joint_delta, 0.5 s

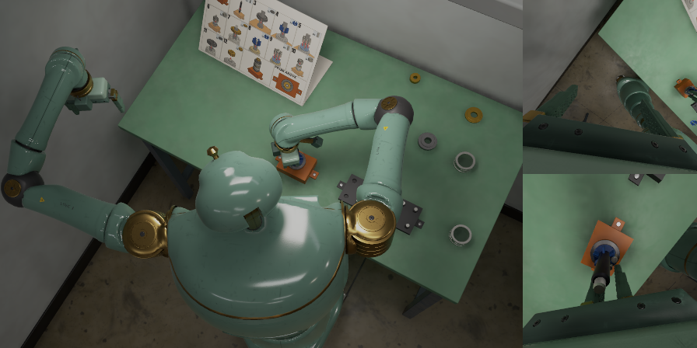R joints 83 20 -112 107 96 -81 15, 355 -57 945, 0 1 -100, -98 -17 0, 17. L joints 107 74 -82 103 153 -141 86, 394 420 1250, 0 0 -100, 0 -100 0, 110. Torso joints 448. Base. Camera -265 -117 2548, 34 8 -94, 0 -100 -9

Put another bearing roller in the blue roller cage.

R510501502510508495507499 B500500500
